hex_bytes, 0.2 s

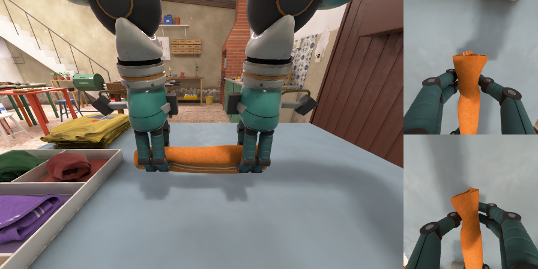R 86 162 244, 0 98 19, -1 19 -98, 15, tips 0 -16 144, 12 16 146, -12 16 146. L -79 163 247, 1 98 20, 1 -20 98, 13, tips 0 16 144, 12 -14 146, -12 -14 146. Base. Head 0 24. Camera 250, 0 41 91, 100 0 0

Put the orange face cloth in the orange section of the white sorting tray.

800800800800800800FEC800800800800800800800800800800800800800800800FFF8008008008008008008008008007E6843800800800
